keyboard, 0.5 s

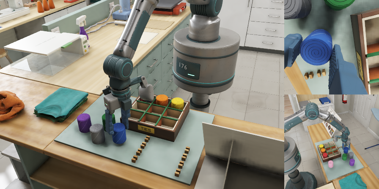R -92 624 771, 0 100 0, 82 -1 57, 51. Base. Camera 703, -2 53 85, 100 4 0

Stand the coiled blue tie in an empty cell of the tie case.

> d75 r49 w27 e23 x8
